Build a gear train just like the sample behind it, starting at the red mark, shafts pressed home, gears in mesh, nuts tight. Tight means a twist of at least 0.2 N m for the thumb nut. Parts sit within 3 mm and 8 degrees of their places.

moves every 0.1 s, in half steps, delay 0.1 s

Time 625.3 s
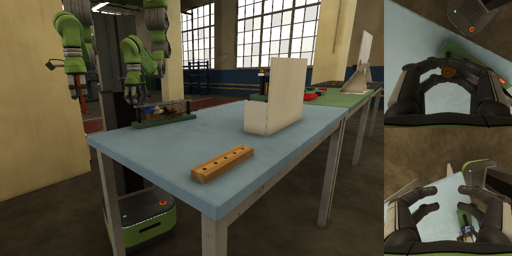C516 R397525450500600501460499592035t518474630i518525631m482525631r482475631e373486519 L438539491500600500555500583000t519506630i518495630m482495630r482505631e450499564

L500498503498570499500
L499498502498568499500
L499498502500568500500
L500498503500570500500
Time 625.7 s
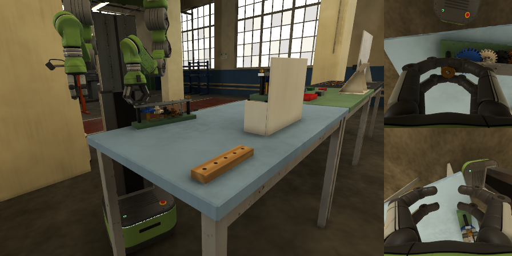C516 R397525450500600501460499592035t518474630i518525631m482525631r482475631e373486519 L438539491500600499586500551000t519506630i518495630m482495630r482505631e451497565

L500500503500570500500
L500498503500570500500
L500498503500568500500
L500500503500568500500
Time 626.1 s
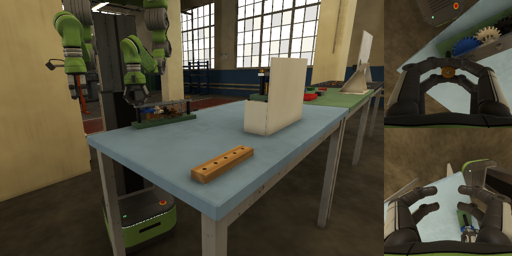C516 R397525450500600501460499592035t518474630i518525631m482525631r482475631e373486519 L438539491500600500600500495000t519506630i518495630m482495630r482505631e451495565

L500498503500568500500
L502498501498570499500
L500498503498570499500
L499498502500570500500
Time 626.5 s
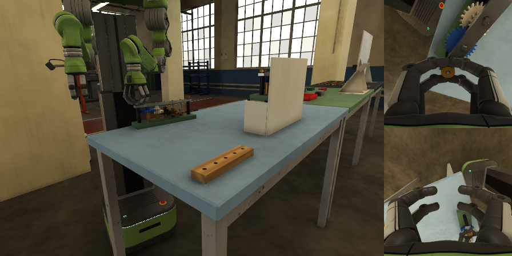C516 R397525450500600501460500592035t518474630i518525631m482525631r482475631e373486519 L439539491500600500584500446000t519506630i518495630m482495630r482505631e451493566

L499498502500568500500
L500498503500568500500
L500498503500570500500
L499498502500570500500
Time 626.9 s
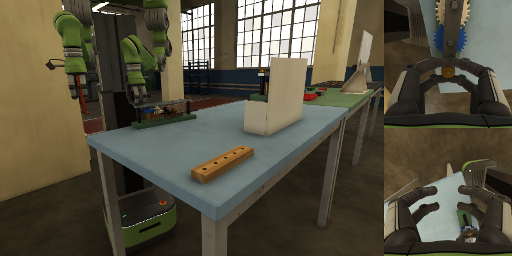C516 R397525450500600501460499592035t518474630i518525631m482525631r482475631e373486519 L438539491500600500546500411000t519506630i518495630m482495630r482505631e451491566

L499500502500568500500
L500498503498570499500
L500498503498570499500
L499498502500570500500
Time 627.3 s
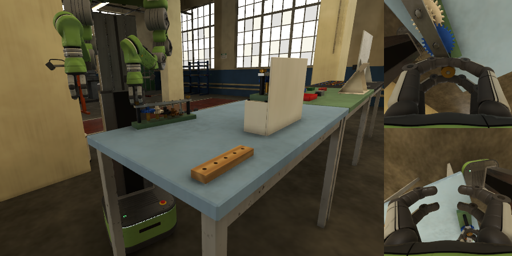C516 R397525450500600501460499592035t518474630i518525631m482525631r482475631e373486519 L438539491500600500495500400000t519506630i518495630m482495630r482505631e451488567

Re500502500 L499498502500568500500e500480500
L499498502500568500500
L499498502500568500500
L500498503500570500500e500504500
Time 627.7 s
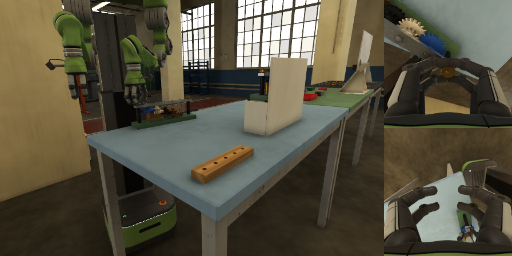C516 R397525450500600501460499592035t518474630i518525631m482525631r482475631e373487519 L438539491500600500453500412000t519506630i518495630m482495630r482505631e451485567

L499498502500570500500
L499498502500570500500
Re500498500 L499498502500570500500e500506500
L499498502498568499500
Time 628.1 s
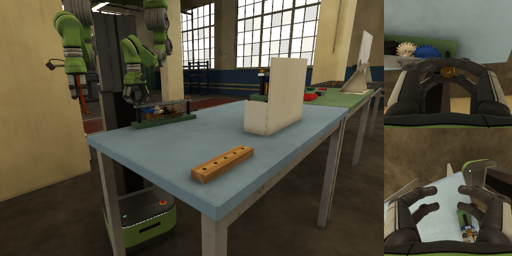C516 R397525450500600501460500592035t518474630i518525631m482525631r482475631e373487519 L438539491500600500415500448000t519506630i518495630m482495630r482505631e451486567

L500498503498568499500
L500498503500570500500
L499498502500570500500
L499498502500568500500
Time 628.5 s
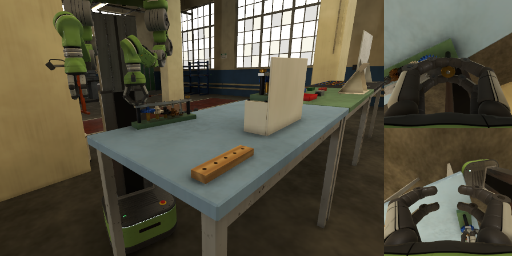C516 R397525450500600501460499592035t518474630i518525631m482525631r482475631e373487519 L438539491501600500400501497000t519506630i518495630m482495630r482505631e451484567

L500500503500562500500
L500498503500554500500
L499498502500542500500
L499498502500530500500t500492495i500513492m500513491r500486491
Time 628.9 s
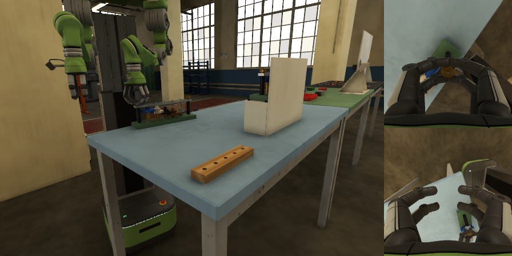C516 R397525450500600501460499592035t518474630i518525631m482525631r482475631e373487519 L438539491500600500409501542000t519506630i518495630m482495630r482505631e451482567

L500498503500516500500t500494496i500511494m500511493r500488493
L500500503500506500500
hold
Li500511493
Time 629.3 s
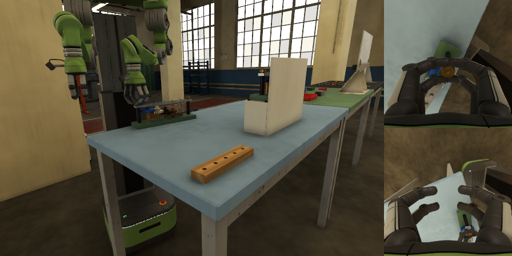C516 R397525450500600501460499592035t518474630i518525631m482525631r482475631e373487519 L438539491500600500413501549000t519506630i518495630m482495631r482505631e451482567

hold
Lt500498497i500506496m500506495r500493495
Lt500505500i500496499m500496499r500504498
Lt500511501i500489500m500489500r500511499
Li500488501m500489501r500511501
Lt500507500i500490501m500491501r500508501
Li500495501r500504501
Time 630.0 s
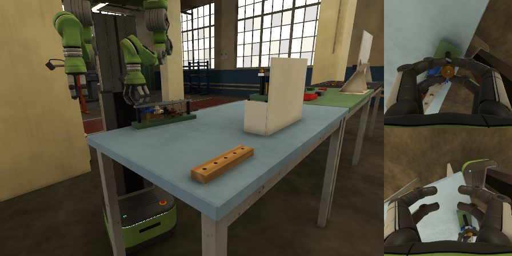C516 R397525450500600501460500592035t518474630i518525631m482525631r482475631e373487519 L438539491500600500413500549014t519516631i518486630m482486631r482515630e451482567

hold
L499498502500498500500
L499498502500488500500
Re500498500 L500498503500476500500e501516498
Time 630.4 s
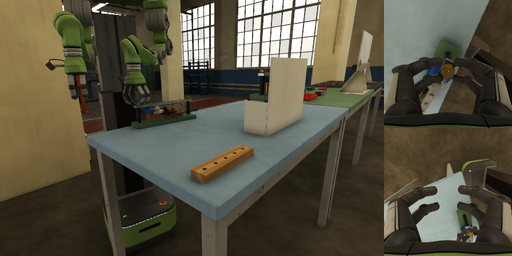C516 R397525450500600501460499592035t518474630i518525631m482525631r482475631e373487519 L438539491500600500411500545019t519517630i518483631m482483631r482517631e451482567

L502500501500464500500
L502498501500452500500
L500498503500442500500
L500500503500434500500
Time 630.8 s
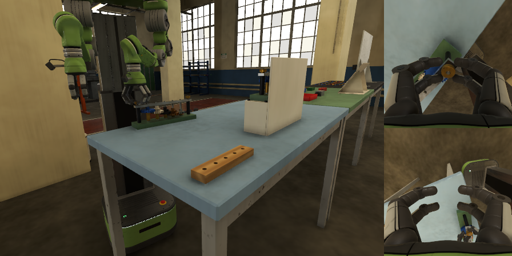C516 R397525450500600501460499592035t518474630i518525631m482525631r482475631e373486519 L438539491500600500401500513019t519517630i518483631m482483631r482517631e451486567

L499500502498432499500
L499498502498432499500
L500498503500432500500
L500500503500430500500
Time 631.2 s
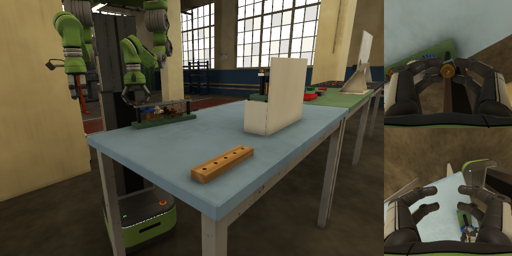C516 R397525450500600501460500592035t518474630i518525631m482525631r482475631e373486519 L438539491501600500407501462019t519517630i518483631m482483631r482517631e451488566

L499500502499430502500e500506500
L499498502499432502500
L500498503500432500500
L500500503500430500500
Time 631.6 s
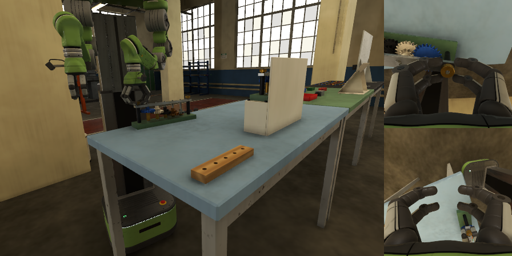C516 R397525450500600501460499592035t518474630i518525631m482525631r482475631e373486519 L438539491500600500438500421019t519517630i518483631m482483631r482517631e451490566

L500500503500432500500
L500498503500432500500
L500498503500432500500
L500500503500430500500
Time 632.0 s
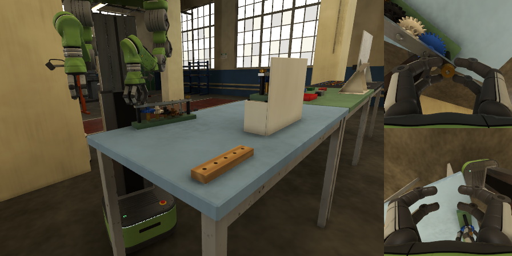C516 R397525450500600501460499592035t518474630i518525631m482525631r482475631e373486519 L438539491500600500485500401019t519517630i518483631m482483631r482517631e451493566

L499498502500430500500
L499498502500430500500
L500500503500432500500
L502500501500432500500
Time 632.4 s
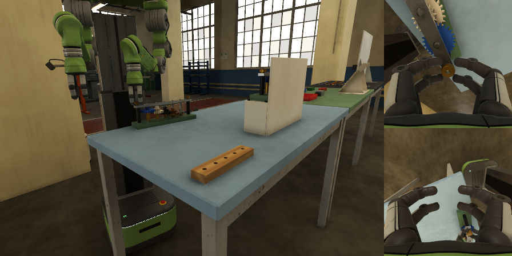C516 R397525450500600501460500592035t518474630i518525631m482525631r482475631e373486519 L438539491500600500537500407019t519517630i518483631m482483631r482517631e451495565

L499500502500430500500
L499498502500430500500
L500498503500432500500
L500500503500432500500
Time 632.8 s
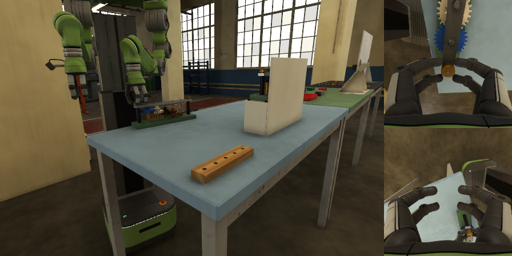C516 R397525450500600501460500592035t518474630i518525631m482525631r482475631e373486519 L438539491500600500574500433019t519517630i518483631m482483631r482517631e450498564

L500500503500432500500
L500498503500430500500
L499498502499430502500e501502498
L500500503499432502500
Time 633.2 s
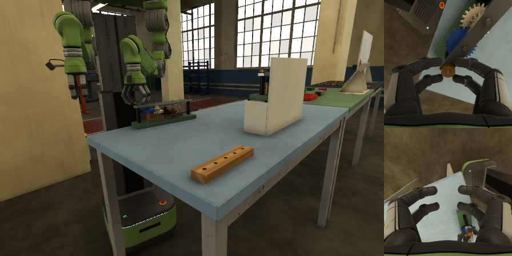C516 R397525450500600501460499592035t518474630i518525631m482525631r482475631e373486519 L438539491500600500599500485019t519517630i518483631m482483631r482517631e450500564

L500500503500432500500e500498500
L502500501500432500500
L502498501500432500500e501498498
Re500502500 L500498503500430500500e500494500
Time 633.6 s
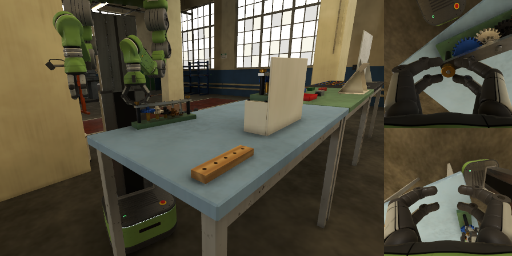C516 R397525450500600501460499592035t518474630i518525631m482525631r482475631e373486519 L438539491500600500593500536019t519517630i518483631m482483631r482517631e450500564

L499498502500430500500
L500500503500430500500
L500500503499430502500
L500500503499432502500
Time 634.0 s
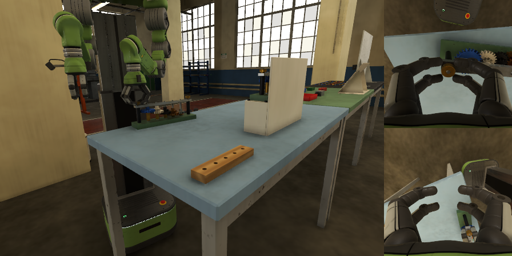C516 R397525450500600501460500592035t518474630i518525631m482525631r482475631e373486519 L438539491500600500568500574019t519517630i518483631m482483631r482517631e450501564

L500498503500432500500
L500498503500432500500
L499498502500432500500
L500498503500430500500
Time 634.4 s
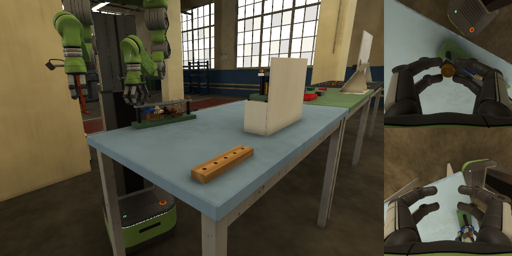C516 R397525450500600501460500592035t518474630i518525631m482525631r482475631e373486519 L438539491500600500516500599019t519517630i518483631m482483631r482517631e450503563

L500498503500430500500
L500500503500432500500
L499500502500432500500
L500498503500432500500
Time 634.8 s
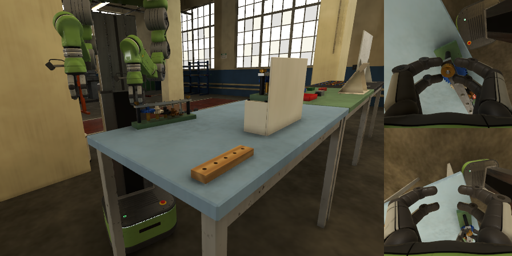C516 R397525450500600501460499592035t518474630i518525631m482525631r482475631e373486519 L438539491500600500465500594019t519517630i518483631m482483631r482517631e450504562

L500498503500440500500
L500500503500448500500
L499500502499458502500
L499500502497468500500
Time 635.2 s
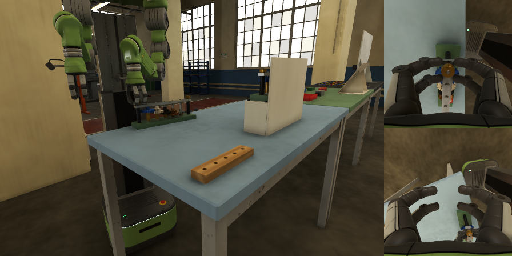C516 R397525450500600501460500592035t518474630i518525631m482525631r482475631e373486519 L438539491500600500431500573019t519517630i518483631m482483631r482517631e450504562

L500498503500484500500
L500498503
L500500503500500500500
hold
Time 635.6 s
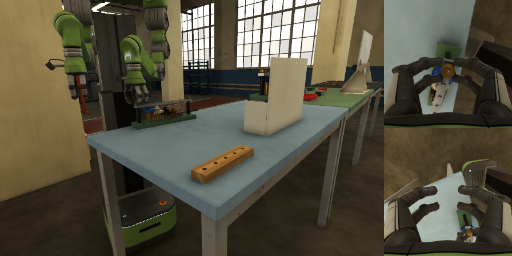C516 R397525450500600501460499592035t518474630i518525631m482525631r482475631e373486519 L438539491500600500426500567019t519517630i518483631m482483631r482517631e450504562

hold
Lt500497501i500503500m500503500r500497500
Lt500494501i500505500m500505500r500495500
Lt500495500i500505500m500505500r500495500
Lt500496500i500505500m500505500r500495500
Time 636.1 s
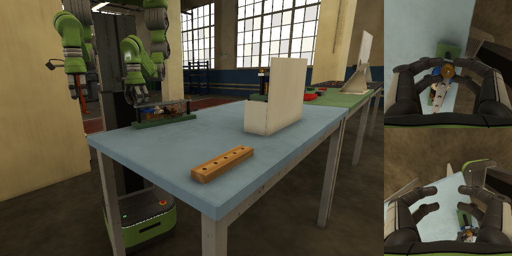C516 R397525450500600501460499592035t518474630i518525631m482525631r482475631e373486519 L438539491500600500426500567012t519514631i518486631m482486631r482514631e450504562

Lt500497500i500505500m500505500r500495500
Lt500497500i500505500m500505500r500495500
Lt500496500i500505500m500505500r500495500
Lt500496500i500505500m500503500r500499500
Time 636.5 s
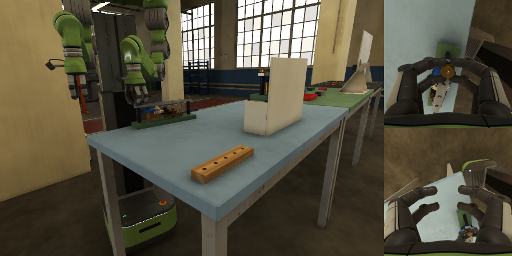C516 R397525450500600501460500592035t518474630i518525631m482525631r482475631e373486519 L438539491500600500426500567003t519510631i518491631m482491631r482509631e450504562

Lt500496500m500500499
Lt500499499i500503498m500503498r500496498
L499498502500502500500t500495496i500509494m500510494r500490494
L500498503500512500500t500493495i500512492m500513493r500486493
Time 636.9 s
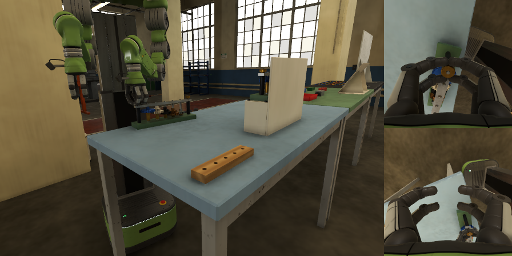C516 R397525450500600501460499592035t518474630i518525631m482525631r482475631e373486519 L438539491500600500426500567000t519507631i518494631m482492631r482508631e450504562

L500498503500524500500r500488493
L499498502498536499500
L499498502498546499500
L499498502500558500500
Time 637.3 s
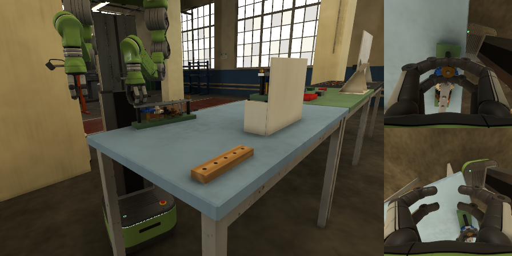C516 R397525450500600501460499592035t518474630i518525631m482525631r482475631e373486519 L438539491500600499442501581000t519506630i518495630m482494630r482506630e450504563

L500500503500566500500t500493495i500512492m500513492r500488492
L500500503500568500500t500492494i500514491m500514491r500486491
L499498502500568500500t500491494i500515490m500515490r500485490
L500500503500570500500
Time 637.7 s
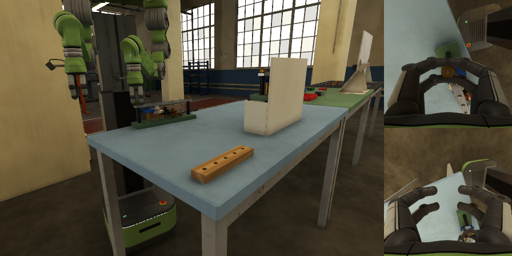C516 R397525450500600501460499592035t518474630i518525631m482525631r482475631e373486519 L438539491500600499487501599000t519506630i518495630m482494630r482506630e450502563

L500500503500570500500
L499498502500570500500
L499498502500568500500
L499500502500568500500
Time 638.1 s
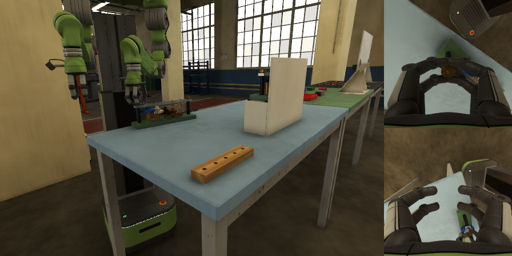C516 R397525450500600501460499592035t518474630i518525631m482525631r482475631e373486519 L438539491500600500544501590000t519506630i518495630m482496630r482505630e450500564

L500500503500570500500
L500498503498570499500
L499498502498570499500
L499498502500568500500
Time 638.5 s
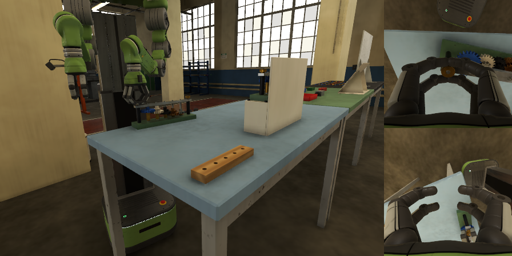C516 R397525450500600501460499592035t518474630i518525631m482525631r482475631e373486519 L438539491500600499579501561000t519506630i518495630m482496630r482505630e451498565

L500498503500568500500
L500498503500570500500
L499498502500570500500
L499498502498568499500
